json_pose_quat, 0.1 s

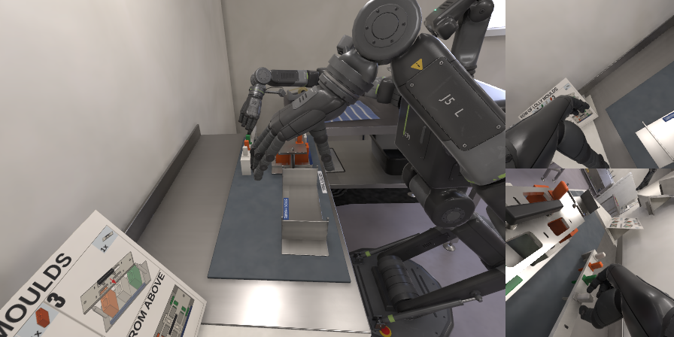R 629 -206 103, 34 0 -94, -1 100 0, 14, tips 15 26 124, 15 68 126, 7 44 74, -10 40 66, -21 39 59. L 479 380 302, 0 0 -100, -100 0 0, 96, tips 15 12 123, 21 -106 124, 4 -106 125, -13 -107 122, -28 -104 102. Base. Camera 501 747 534, 11 -84 -54, -99 -8 -8
{"right": {"position": [0.629, -0.206, 0.103], "rotation": [0.174, -0.003, 0.985, 0.000], "gripper": 0.014, "thumb": [0.015, 0.026, 0.124], "index": [0.015, 0.068, 0.126], "middle": [0.007, 0.044, 0.074], "ring": [-0.010, 0.040, 0.066], "little": [-0.021, 0.039, 0.059]}, "left": {"position": [0.479, 0.380, 0.302], "rotation": [0.001, 0.707, -0.707, -0.001], "gripper": 0.096, "thumb": [0.015, 0.012, 0.123], "index": [0.021, -0.106, 0.124], "middle": [0.004, -0.106, 0.125], "ring": [-0.013, -0.107, 0.122], "little": [-0.028, -0.104, 0.102]}, "base": [0.000, 0.000, 0.000]}

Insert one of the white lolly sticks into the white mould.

{"right": {"gripper": 0.009, "thumb": [0.015, 0.031, 0.124], "index": [0.016, 0.062, 0.126], "middle": [0.006, 0.044, 0.074]}}
